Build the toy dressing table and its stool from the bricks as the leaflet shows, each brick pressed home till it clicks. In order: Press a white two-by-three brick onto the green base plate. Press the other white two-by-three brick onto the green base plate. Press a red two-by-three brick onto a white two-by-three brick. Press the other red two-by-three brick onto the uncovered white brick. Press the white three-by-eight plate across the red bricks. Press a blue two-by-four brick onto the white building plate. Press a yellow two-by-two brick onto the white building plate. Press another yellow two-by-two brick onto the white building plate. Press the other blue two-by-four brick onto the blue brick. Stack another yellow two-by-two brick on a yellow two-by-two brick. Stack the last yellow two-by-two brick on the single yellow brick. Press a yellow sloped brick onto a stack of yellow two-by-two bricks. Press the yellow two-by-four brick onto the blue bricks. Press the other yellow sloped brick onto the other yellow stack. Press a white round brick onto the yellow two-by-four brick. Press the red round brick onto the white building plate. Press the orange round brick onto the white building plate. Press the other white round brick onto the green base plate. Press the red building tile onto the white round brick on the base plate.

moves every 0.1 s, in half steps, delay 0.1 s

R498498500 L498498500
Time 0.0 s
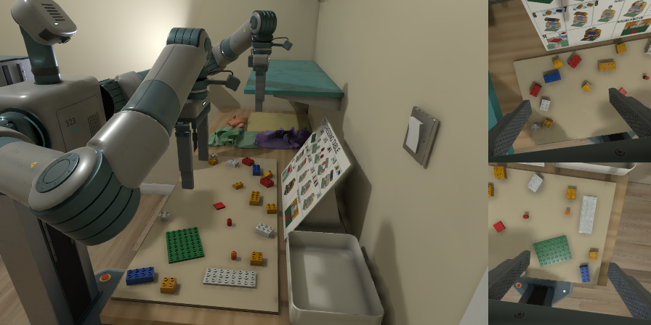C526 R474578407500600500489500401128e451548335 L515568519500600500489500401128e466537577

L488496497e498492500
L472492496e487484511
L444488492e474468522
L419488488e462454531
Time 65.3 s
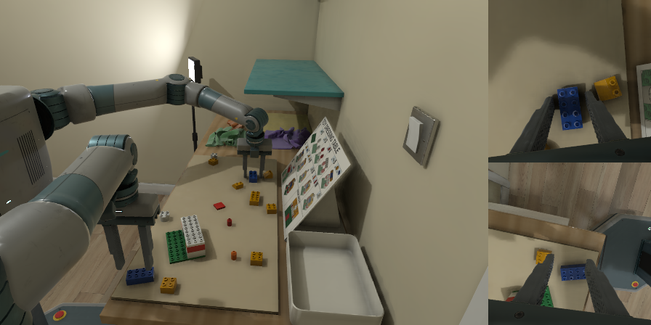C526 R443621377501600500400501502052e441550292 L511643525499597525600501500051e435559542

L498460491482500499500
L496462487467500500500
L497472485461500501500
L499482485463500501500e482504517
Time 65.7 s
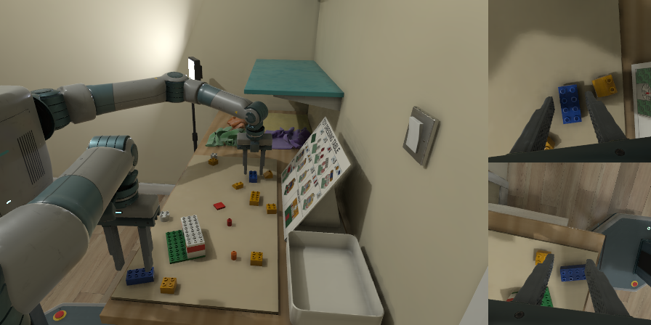C526 R443621376500600500400500502052e441551292 L511638524500598517600500500051e433557544

L498492489474500499500
L499494494
hold
hold
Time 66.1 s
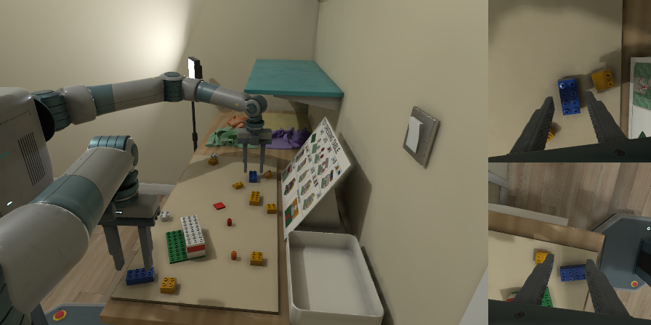C526 R443621376500600500400500502052e441551292 L511636522500600500600500500051e430558547

hold
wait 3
L498500500
hold
hold
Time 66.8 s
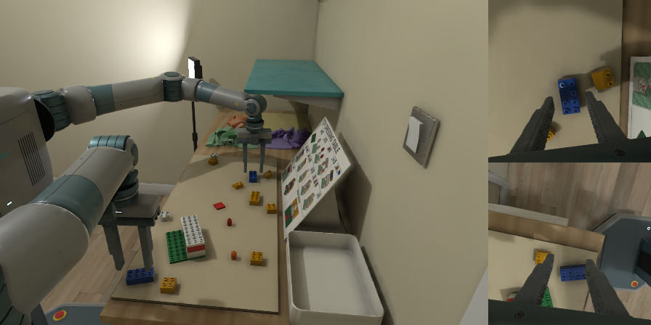C526 R443621377500600500400500502052e441551292 L511636522500600500600500500051e430558547

hold
L496514499
L496530499
L496536499
L498530500
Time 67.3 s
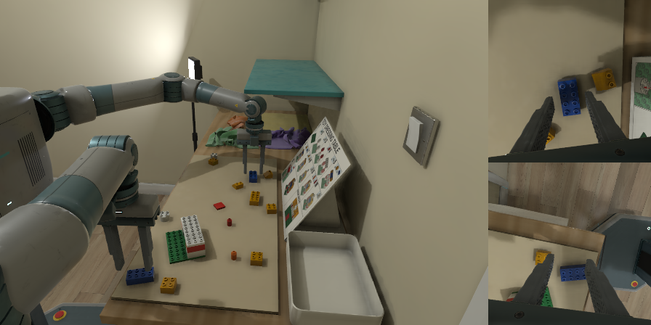C526 R443621376500600500400500502052e441551292 L511639522500600500600500500051e430560547

L498516498
L498508498500500500460
L498500498500500500460
L498498500500500500463
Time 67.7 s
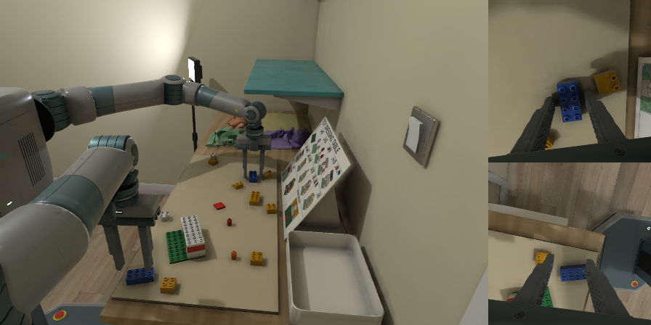C526 R443621377500600500400500502052e441551292 L511643522500600500600500500037e430561547

hold
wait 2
L496480491
L490460478
L477438451500496500500
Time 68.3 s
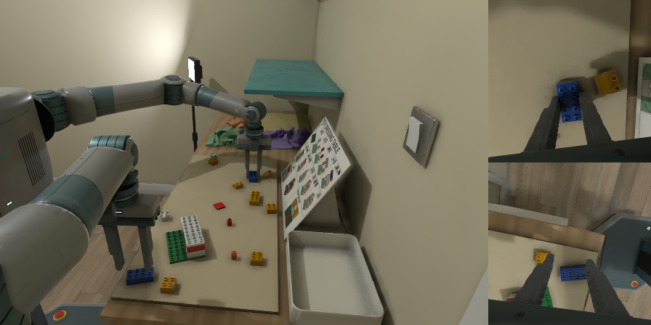C526 R443621377500600500400500502052e441551292 L511642522500600500600500500030e430561547

L462428421502492500500
L449434393500490500500
L439448370500488502500
L433460359500488502500e516472479
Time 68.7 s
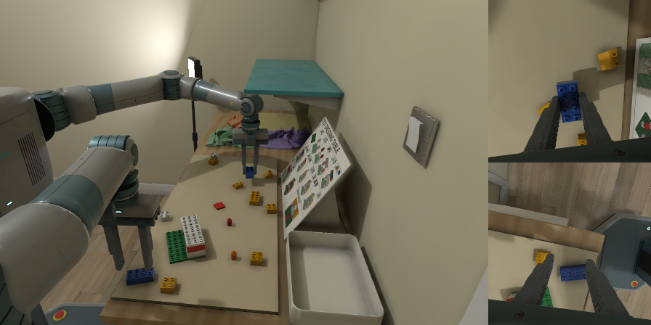C526 R443621377500600500400500502052e441551292 L506632511501600500600499503030e429556548

L431468352500486502500e524474470
L429472352500486502500e535476458
L427478350500486502500e538480452
L427480350498486502500e544484443
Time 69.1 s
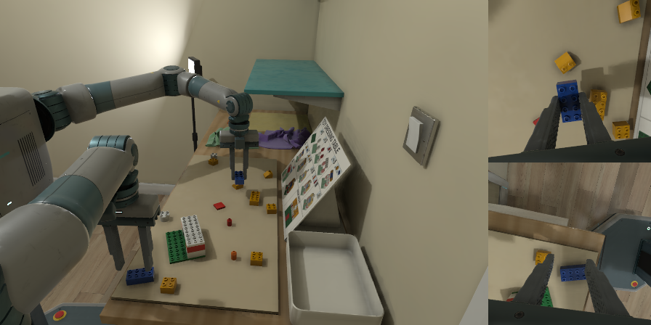C526 R443621376500600500400500502052e441551292 L496627488501600501599499511030e432551544

L427484350498486502500e547486436
L429486350498486502500e551484424
L429488352500486502500e553484416
L429492352500486500500e555486407
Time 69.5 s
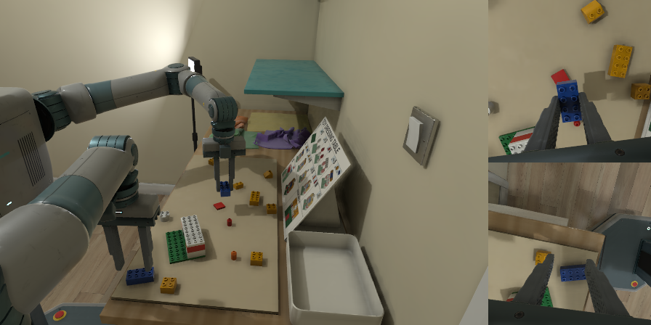C526 R443621376500600500400500502052e441551292 L485624463500600500598500519030e440548534

L429496352498486500500e554490398
L433502359498486500500e550494398
L439510374498488502500e544498400
L453516403498490502500e534510421
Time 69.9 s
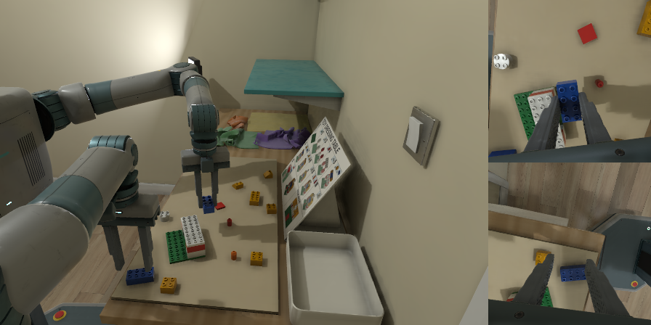C526 R443621376500600500400500502052e441551292 L473623436500600501596500528030e450545514

L466518434e523514443
L481514464e512510470
R498498502 Le505504485
hold
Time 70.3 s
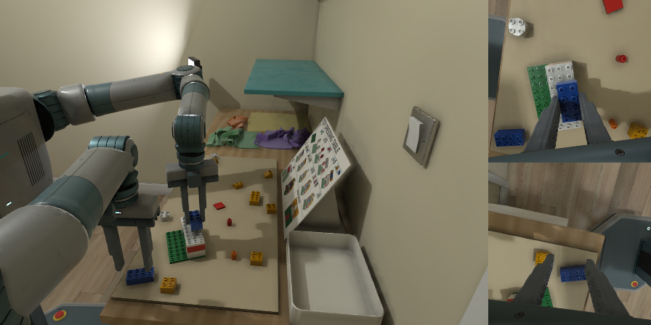C526 R443621376500600500400500502052e441551292 L468626425500600500595500531030e453546508

hold
hold
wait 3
L499498504
hold
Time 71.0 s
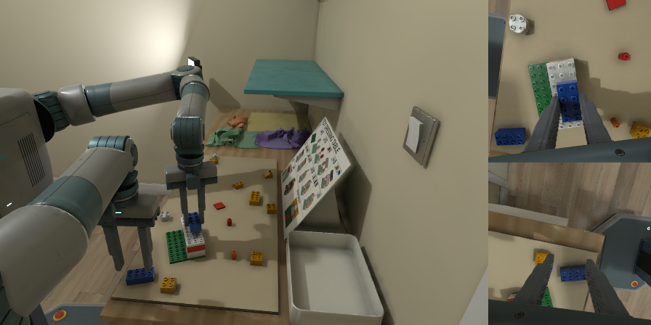C526 R443621376500600500400500502052e441551292 L467627425500600500595501531030e453546507

hold
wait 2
L498504500500498500500
L498512498
L498516498
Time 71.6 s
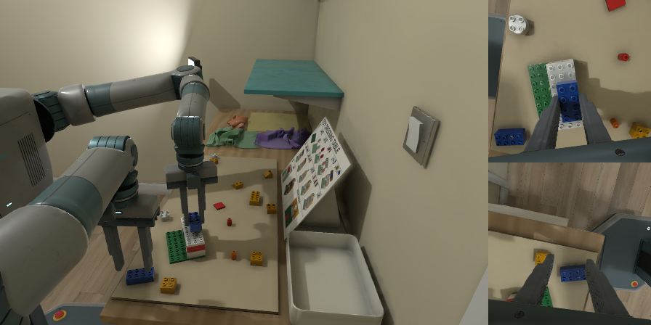C526 R443621376500600500400500502052e441551292 L468627425499600500595501531030e453547507

L498516500
L498514502
L498514502
L498516502
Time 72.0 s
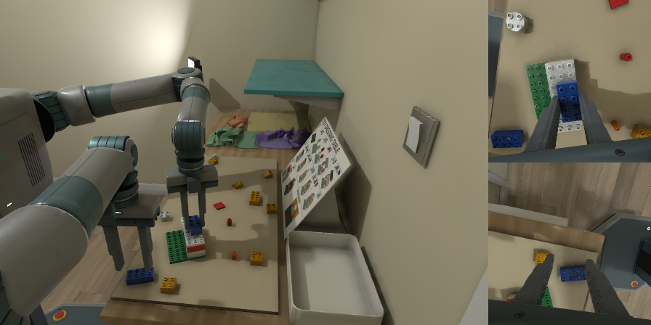C526 R443621376500600500400500502052e441551292 L468629425500600500595500532030e453548507

L498522502
L498526502
L498530502
hold
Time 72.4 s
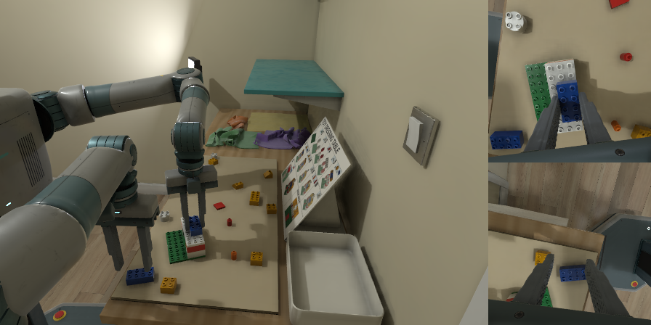C526 R442621376500600500400500502052e441551292 L468630425500600500595500532030e453549507

L498526502
hold
hold
L498512502
L498500502
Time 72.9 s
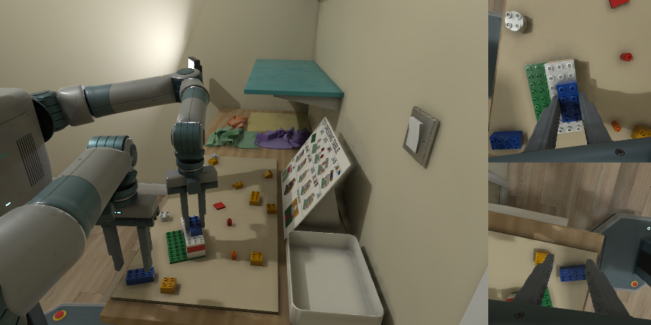C526 R442621376500600500400500502052e441551292 L468630425500600500595500532030e453549507

L498498502
L498498502500500500515
L498498502502500500513
hold
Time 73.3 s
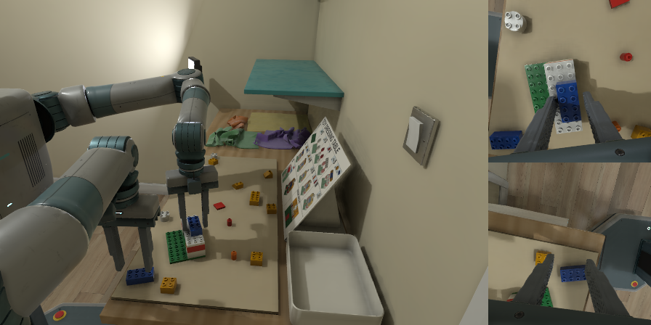C526 R443621376500600500400500502052e441551292 L468630425500600500595501532045e453549507

hold
hold
hold
L498496502
L498478502
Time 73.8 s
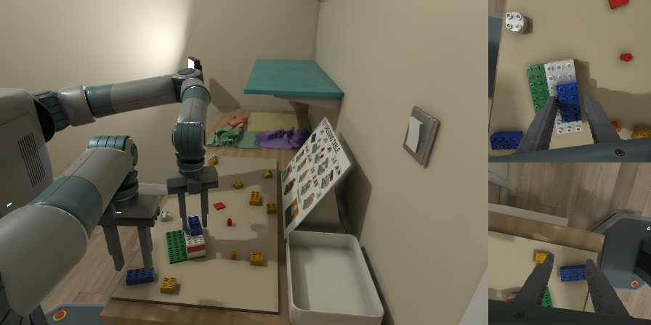C526 R443621376500600500400500502052e441551292 L468630425499600500595501532043e454548507

R500500502 L503456505498504498500
R509508506 L523440517498522498500
R522518512 L547436533500542500500
R541534522 L566448549500562500500
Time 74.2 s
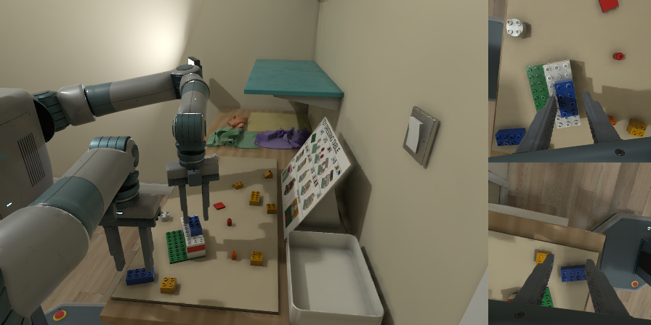C526 R444622377500600500400500502052e442552292 L471622427500600500598500522043e452545509

R554548529 L577466557500572500508
R559560530 L582486561500576500500
R556562529 L584500563500578500500
R544554523 L584510561500580500500e497522518
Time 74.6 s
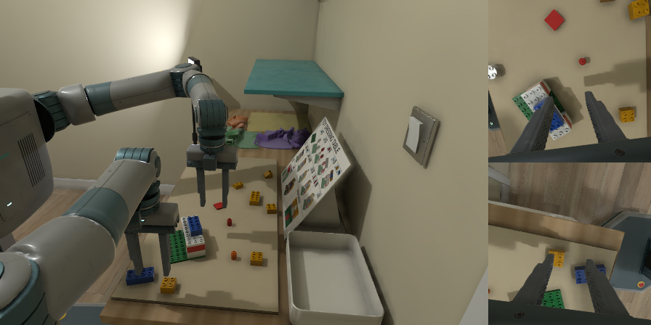C526 R453631382499600500400499502052e445558297 L484618436499600500598501480051e450546514

R530542516 L584516563500580498500
R515524507 L584522561500580498500
L584526563500580498500
R502502500 L586528561500580498500
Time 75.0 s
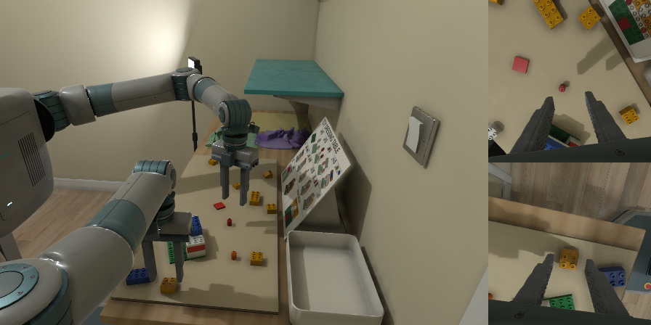C526 R457636383500600500400500502052e447562300 L497621445499600500583501444051e450549516

L586532563500580498500
L586534561500580498500
L584536561500580498500
L584540561500580498500
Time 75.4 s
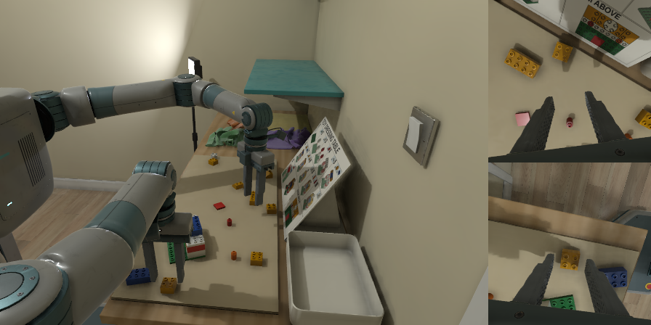C526 R458636383500600500400500502052e447562300 L511627456499600500549500413051e451554516

L580542558501576496500
L562542547501560496500
L543538531501540496500
L521526516500522498500
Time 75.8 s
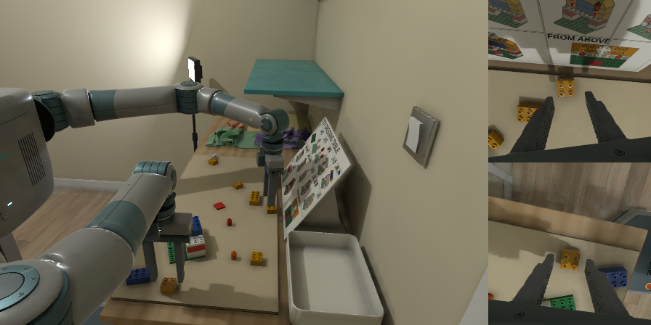C526 R458636383500600500400500502052e447562300 L523634465499600500512500401051e452560513

hold
hold
hold
hold
hold
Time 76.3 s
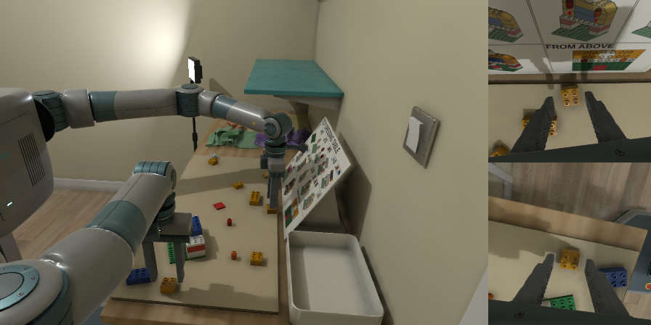C526 R457636383500600500400500502052e447562300 L525636466500600500505500400051e453562511

hold
R498498502 L496498497
hold
R497498504
R498498502
hold
